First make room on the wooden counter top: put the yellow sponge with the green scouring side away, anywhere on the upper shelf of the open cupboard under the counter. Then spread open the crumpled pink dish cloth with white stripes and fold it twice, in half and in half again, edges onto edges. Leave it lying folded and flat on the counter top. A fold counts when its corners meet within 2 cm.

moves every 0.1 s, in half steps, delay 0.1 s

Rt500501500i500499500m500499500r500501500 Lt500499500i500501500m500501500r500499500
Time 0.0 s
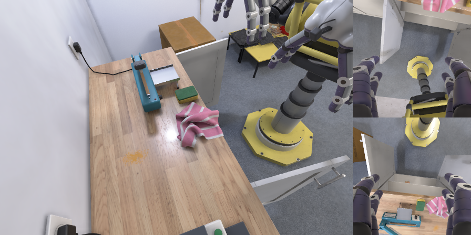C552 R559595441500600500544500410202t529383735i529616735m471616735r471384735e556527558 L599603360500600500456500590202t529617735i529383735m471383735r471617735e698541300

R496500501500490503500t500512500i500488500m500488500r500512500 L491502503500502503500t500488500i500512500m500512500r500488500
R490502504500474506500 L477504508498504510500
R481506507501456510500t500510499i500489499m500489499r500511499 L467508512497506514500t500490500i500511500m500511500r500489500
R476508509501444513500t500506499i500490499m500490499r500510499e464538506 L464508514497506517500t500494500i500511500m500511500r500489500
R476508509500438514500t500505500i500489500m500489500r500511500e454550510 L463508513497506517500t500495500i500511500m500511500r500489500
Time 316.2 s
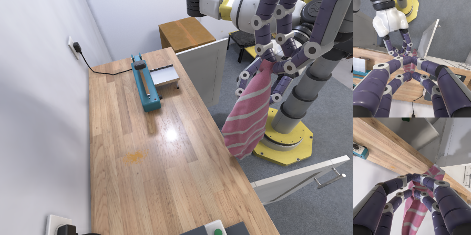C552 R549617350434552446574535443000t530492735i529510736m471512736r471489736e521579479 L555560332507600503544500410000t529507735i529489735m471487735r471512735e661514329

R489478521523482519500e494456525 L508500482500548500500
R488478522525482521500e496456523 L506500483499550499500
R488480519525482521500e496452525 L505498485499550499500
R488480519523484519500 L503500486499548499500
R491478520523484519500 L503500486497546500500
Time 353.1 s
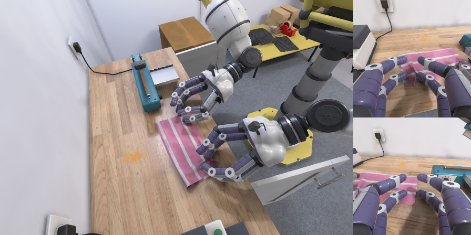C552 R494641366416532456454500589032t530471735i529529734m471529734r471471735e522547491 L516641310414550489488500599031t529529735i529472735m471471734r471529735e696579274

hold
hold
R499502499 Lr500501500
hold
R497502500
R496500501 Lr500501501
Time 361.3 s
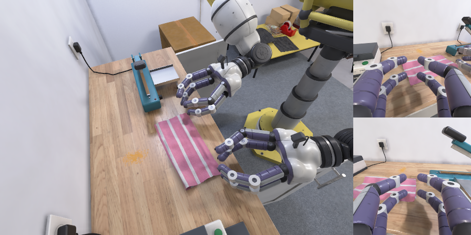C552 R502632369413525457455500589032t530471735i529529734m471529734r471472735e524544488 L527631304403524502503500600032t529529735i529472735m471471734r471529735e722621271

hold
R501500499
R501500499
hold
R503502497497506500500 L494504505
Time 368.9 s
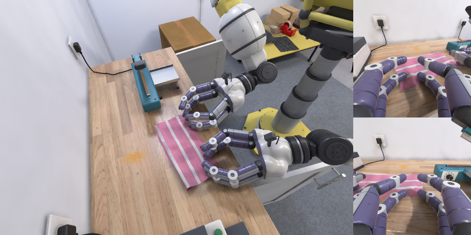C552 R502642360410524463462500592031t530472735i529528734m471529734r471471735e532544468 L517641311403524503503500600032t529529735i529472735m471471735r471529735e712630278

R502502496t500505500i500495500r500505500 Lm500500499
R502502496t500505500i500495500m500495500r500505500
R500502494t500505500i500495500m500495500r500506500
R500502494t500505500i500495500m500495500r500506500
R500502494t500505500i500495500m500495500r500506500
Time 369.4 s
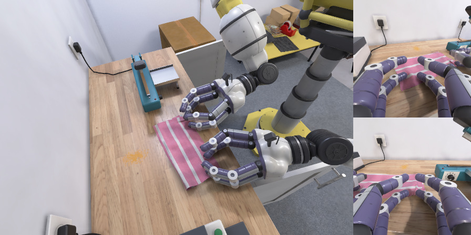C552 R502642358410524463462500593016t530480735i529521735m471523735r471477735e533545467 L517641311403524503503500600032t529529735i529472735m471471734r471529735e712630278

R502502496t500505500i500495500m500495500r500506500 Lm500499501
R502502496t500505500i500495500m500495500r500506499
R502502496t500505500i500495500m500495500r500507499
R500502494t500505500i500495500m500495500r500507499
R502502496t500505500i500495500m500494500
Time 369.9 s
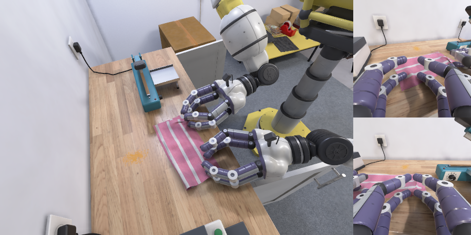C552 R503642357410524463462500593000t530488735i529514735m471516735r471484735e533545466 L517641311403524503503500600032t529529735i529472735m471471735r471529735e712630278

R500502497t500505500i500495500m500494500r500506500
Rt500506500i500494500m500494500r500506500
Rt500505499i500493499m500493499r500507499 Lr500499500
Ri500494498m500495498r500505498 Lm500501500
Rt500513494i500482492m500483492r500517492
Rt500522489i500469484m500470485r500531485
Rt500531483i500456475m500458476r500543476
Rt500531483i500456474m500457475r500544475
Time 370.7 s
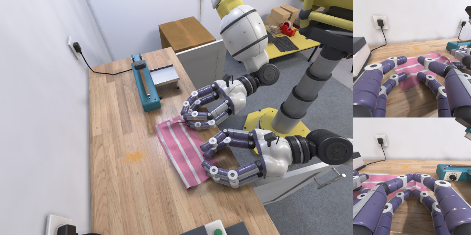C552 R503642357410524463462500592000t530493735i529511736m471510735r471489735e533545466 L517641311403524503503500600032t529529735i529472735m471471735r471529735e712630278

Ri500456474
hold
Lr500498500
L501490499
L503470497
R496490498501498499500 L506448497e501456480
R487470495502498496500e502470517 L510438496r500501500e502444476
R479450492502500493500 L521434494499502496500e511438473
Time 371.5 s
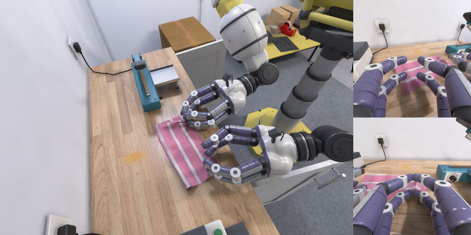C552 R502640357411525463461500592000t530493735i529511736m471510735r471489735e533545467 L518634310403523502502500600032t529529735i529472735m471472735r471528735e712627276

R475440491503500492500 L536428491500502494500e519430471
R468438489503500492500 L547426486500500492500
R461438488503500492500 L551426487500502492500
R452442484505500490500 L554426485499502490500
R447444481503498489500 L556428483500502489500
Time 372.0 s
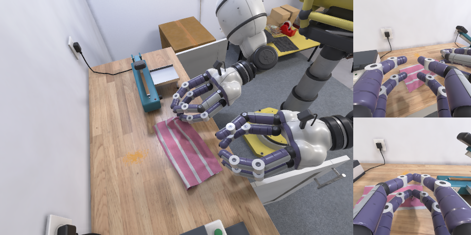C552 R494625354412532464462500593000t530493735i529511736m471510735r471489735e533534475 L529615308404528502502500600032t529529735i529472735m471472735r471529735e719610269

R441448481503498489500 L548434487500502492500
R433454481503498489500e498478530 L538448491500502492500
R427466478502498490500 L524468494
R424476478503498492500
R421490478502498493500
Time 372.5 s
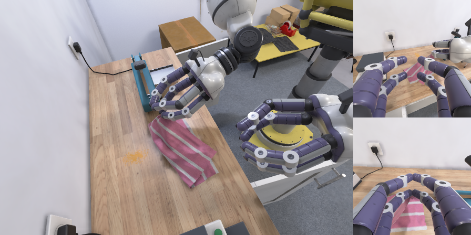C552 R477614348416542466462500593000t530493735i529511736m471510735r471490735e532528482 L539602305406534502503500600032t529529735i529472735m471472735r471529735e727596264

R422498475500498494500
R426512479500498494500e493522493
R430522481500498497500
R438534481500498497500
R447544484
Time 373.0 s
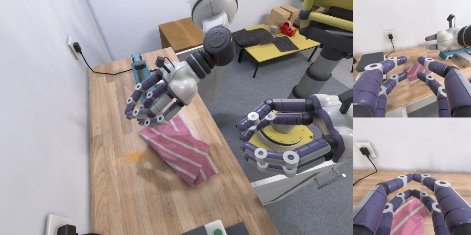C552 R457616342418548467462500593000t530493735i529511736m471509735r471491735e531533480 L539602305406534503503500600032t529529735i529472735m471472735r471529735e728595264

R452548487t500498500i500498499m500501500r500500499
R455552487500498500500t500497499i500499499r500499500
R455554487t500497499i500500499m500501500
R457552486t500503497i500494497m500494497r500506497
R462548489499498501500t500504498i500495497m500495497r500505497e486558494
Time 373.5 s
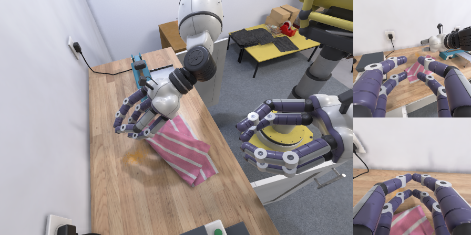C552 R444629338420550468462500593000t530488735i529512735m471511735r471488735e529544475 L539602305406534503503500600032t529529735i529472735m471472735r471529735e727595264

R465544489499498499500t500506498i500491496m500492496r500509496e484560498
R476532495t500503499i500496498m500496498r500504498
R490514498t500502499
hold
R501502501
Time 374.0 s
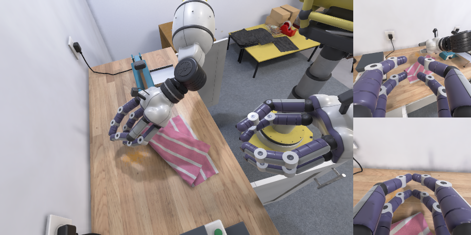C552 R438636336420550467462500592000t530489734i529511735m471511734r471489734e527554473 L539602305406534503503500600032t529529735i529472735m471472735r471529735e727595264

hold
Rm500497499
R503496500t500501499i500497499r500503499 L499502501i500499500m500499500
R513480505t500495499i500503499m500504499r500496499 L490514504
R525462509t500485500i500514500m500515500r500486500 L483528508500498503500
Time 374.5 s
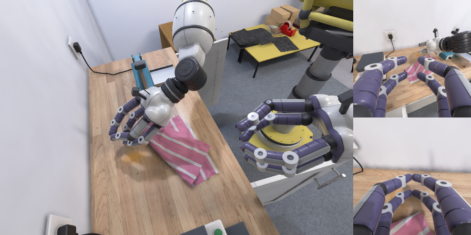C552 R438636336420550466461500592000t530488734i529511735m471511735r471489734e527554473 L539603305406534503503500600032t529529735i529471735m471471735r471529735e728595264

R541446514500500503500t500481500i500520500m500520500r500480500 L477536511500498506500
R556446519500500503500t500486501 L477538511e481534509
R573462528498502507500r500492500 L477536511501498504500e480534511
R587478537497502511500i500502500m500502500 L477536511500498506500e481538512
R598492540495502513500t500501500 L477538508
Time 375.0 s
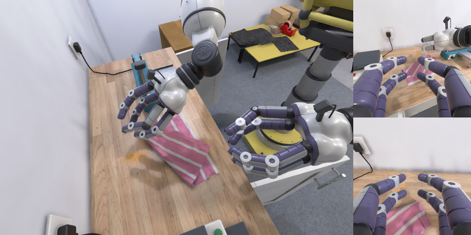C552 R453624342418546465461500592037t530469734i529531734m471531734r471469734e526545480 L533612308405531502502500600032t529529735i529471735m471471735r471529735e723602266

R596498541495502513500t500501500m500499500r500501500e502478514 L477538508498498504500
R598500543497502514500i500499500e506480503 L477538511500498506500
R599500544497502514500e509484495 L478540512
R595508540497504514500e508494485 L477536511501498504500
R585520535498504513500t500501500i500499500m500499500e508504473 L476536509501498504500
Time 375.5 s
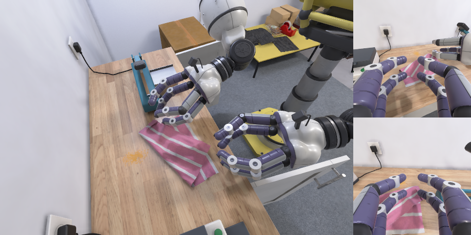C552 R479622353414533462460501592035t530470734i529530734m471530734r471470734e526539486 L526622310404528501501500600032t529529735i529471735m471471735r471529735e718612270

R573532530498504510500e507514466 L476536509500498506500
R563540526498504510500e505522465 L477538511498498504500
R549540520498504507500e505526465 L478536509498498504500
R538536514500504506500e505522468 L481530509
R518518508 L490518504500498503500
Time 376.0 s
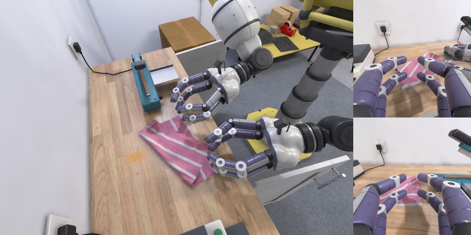C552 R496631361411525461460501592033t530471734i529529734m471529734r471470734e527543481 L520631313403525500500500600032t529529735i529471735m471471735r471529735e713622275

hold
hold
hold
hold
hold
hold
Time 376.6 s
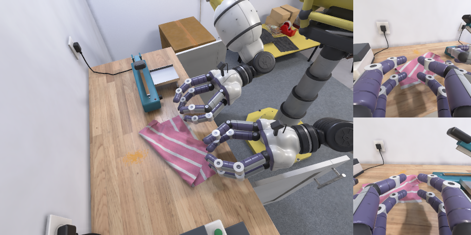C552 R498632361410524463462500592033t530471734i529529734m471529734r471470734e528544478 L519632313403524500500500600032t529529735i529471735m471471735r471529735e712626276

L499500501
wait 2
R500502500 L500502500t500501500i500499500m500499500r500501500
R496514498500498500500 L497512497t500502500m500498500r500502500
R493526498 L496524493500498500500i500499500
R492532500500496500500 L493532490m500499500
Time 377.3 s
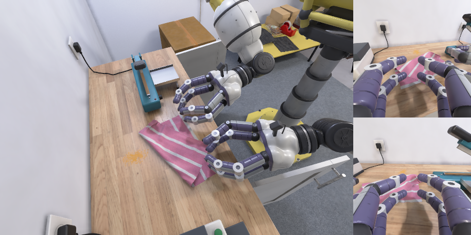C552 R497634361411524462461500592033t530471734i529529734m471529734r471470734e527545478 L519634313403524499499500600035t529530735i529470735m471470735r471530735e712626276

R493532498 L493532490
R493528498500496500500 L495530491500498500500e501536516
R493528498 L496530493e501546521
R494518500500498500500 L497520494
hold
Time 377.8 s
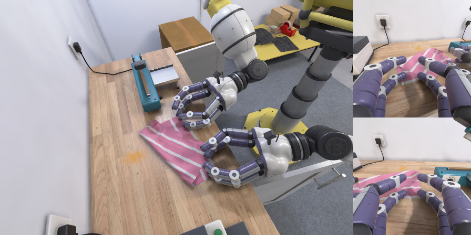C552 R495642361411524460459500591033t530471734i529529734m471529734r471470734e526550478 L517641311403524499499500600035t529531735i529470735m471469734r471531735e712633280

Rr500501500
L499504499500498500500
hold
Rm500500501r500501501 Lr500500499
hold
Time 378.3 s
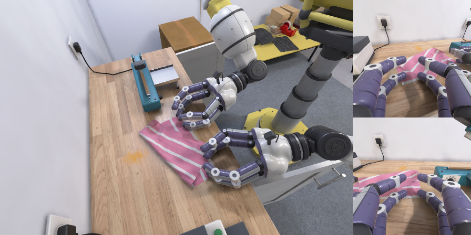C552 R495642361412524460458500591033t530471734i529529734m471529735r471471735e526550478 L517641310403524498498500600035t529531735i529470735m471469734r471531734e712635281

Rt500505500i500496500m500495500r500505500 Lt500495500i500506500m500505500r500495500
R500502497m500494500r500506500 L500504503r500496500
R502502496t500505500i500496500r500506499 L500504506t500495500i500506500m500505500r500496500
R502502496t500505500i500496500m500495500r500506500 L500504506t500495500i500506500m500505500r500495500
R502502496i500496500m500494499r500506499 L500504506t500495500i500506500m500505500r500495500
R502502496t500505500i500496500m500494500r500506500 L500504506t500495500i500506500m500505500r500495500
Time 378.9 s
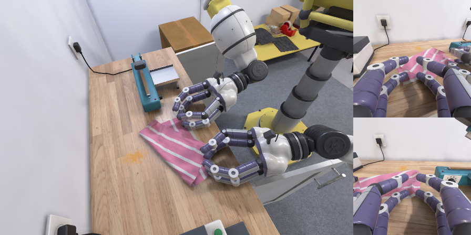C552 R496642360412524460459500591020t530478734i529524734m471523735r471477735e526551477 L517641311403524498498500600020t529523735i529478735m471475735r471526735e711636281

R502502496t500504500i500496500m500495500r500506500 L500504506t500495500i500506500m500505500r500494500
R502502496t500505500i500496500m500495500r500505500 Lt500495500i500506500m500506500r500494500
R502502496t500504500i500496500m500494499r500506499 L498504504t500495500i500506500m500506500r500494500
R502502496t500504500i500496500m500495500r500506499 L500504506t500495500i500506499m500506499r500493499
R502502496t500504500i500496500m500495500r500506500 L500504506t500495500i500506499m500506499r500493499
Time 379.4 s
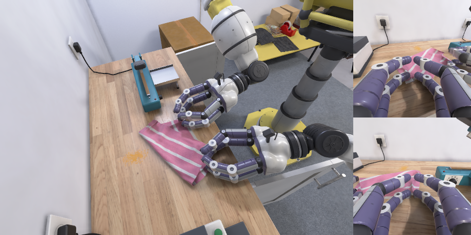C552 R496642359412524460459500591007t530485734i529518734m471515734r471484735e526551476 L517641312403524498498500600002t529515735i529487735m471483735r471519735e711636281

R502502496t500504500i500496500m500496500r500505500 L501504504t500495500i500506500m500506500r500493499
R502502496t500504500i500496500m500495500r500506500 L500504503t500495500m500505500r500494500
Rt500504500i500496500m500494499r500507499 L500504503t500494500i500506500m500505500r500494500
R501502499t500505500i500495500m500493499r500508499 Lt500493499m500506500r500494500
Rt500505500i500495500m500497499r500503499 Li500506498m500506499r500493499
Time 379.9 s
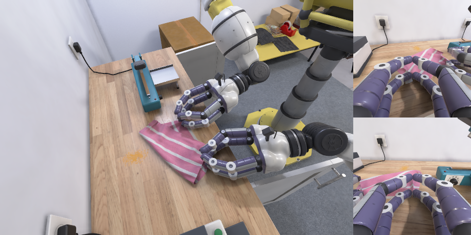C552 R496642358412524460459500591000t530491735i529514735m471513736r471487736e527551475 L517641313403524498498500600000t529511736i529489737m471489735r471512736e711637282

Ri500493499m500497498r500503498 Lt500494497i500508496m500504498r500495497
Ri500492499 Lt500486494i500520491m500515493r500483492
Rt500504498i500494497m500493497r500507497 Lt500476488i500533483m500528485r500470484
Rt500513494i500483492m500482493r500519492 Lt500467482i500546473m500541476r500457475
Rt500522489i500471484m500469485r500532485
Rt500530483i500458476m500457476r500544475 Lr500458476
Rt500530483i500457475m500456475r500545474
hold
Rm500456475r500544475
hold
L500504497t500475486i500539478m500534481r500465480
Lt500495494i500514490m500511492r500488492
L500504494t500515498i500487497m500486499r500513498
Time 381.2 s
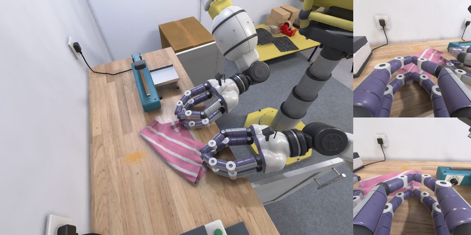C552 R497642358412524460458500591000t530494735i529512735m471512735r471488735e527551475 L517641313403524498498500600000t529508735i529490736m471491734r471510735e711637282

L502504493t500521499i500479499m500478500r500520500
L502504493t500518502m500475503r500523502
L500504494m500480502r500519502
L500504494m500487501r500512501
L500504494t500501500
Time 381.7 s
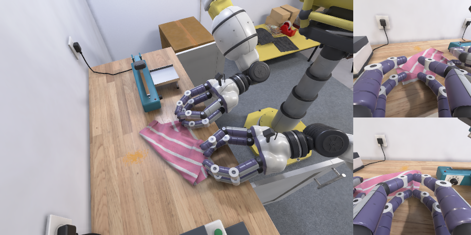C552 R497642358412524460458500591000t530494735i529512735m471512735r471489735e527551475 L517641312403524498498500600034t529530735i529471734m471468734r471532734e711637281

L500504494i500499500
L499504493m500497501r500501501
Rr500544475 Lm500499501r500499501
L500504494m500500501r500498500
L500504494m500501501r500497500
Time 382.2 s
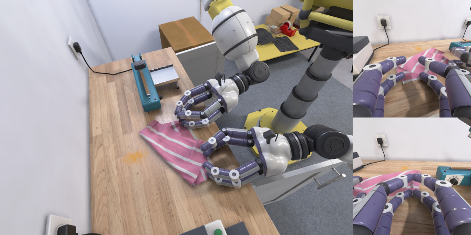C552 R497642358412524460459500591000t530494735i529512735m471512735r471489735e527551475 L517641311403524498498500600036t529531735i529469734m471463734r471537735e711636281

Lm500502501r500497500
R504502502500502500500 L499504499500504500500m500502501r500496500
R514500503500506500500 L499504499500508500500m500503500
R528496507500510500500 L500506497500516500500m500503500r500497500
R538494508500516500500e518500461 L502506496501522499500m500503500
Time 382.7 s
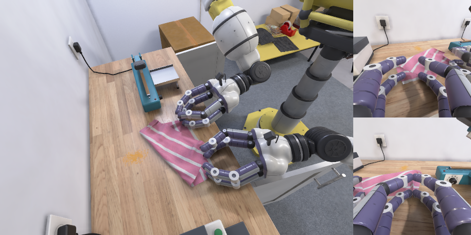C552 R498642358411524461460500592000t530494735i529512735m471512735r471489735e527551474 L517641310403524500500501600036t529531735i529469734m471466735r471532735e712634280

R538494508500518500500 L502506496501524499500r500498500
R534496504501516501500 L502504496500522497500m500502499
R530498505500514500500 L500504497500520497500
R528498504499512501500 L500504497502518496500
R527498502500512503500 L500506500502516496500r500500499
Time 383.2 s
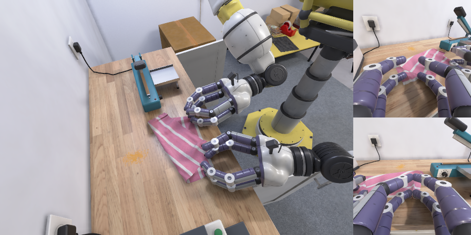C552 R507641361407525473472500596000t530494735i529512735m471512735r471489735e531553465 L517641311404522518518501598036t529531735i529469734m471470735r471529735e712613272

R524500502501512501500e521502464 L501506499500514494500r500501499
R520500501500510500500e522490468 L504498493499510496500
L506486495499500496500
L505476506499494496500
L505480514499490496500m500499500r500501501
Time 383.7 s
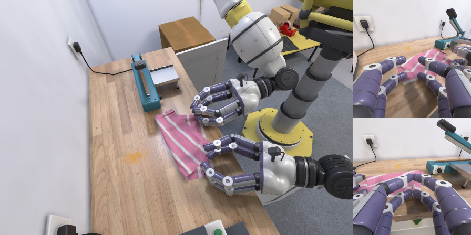C552 R512640362405524480479500598000t530494735i529512735m471512735r471489735e536553458 L518641310406522526526500596036t529531735i529469734m471470734r471530734e709592269

R500498500 L505488506500488497500e527616511
R501500499 L507496499501486501500e525626518
L509498495501486504500
L506494500500486506500
L507494502500486503500
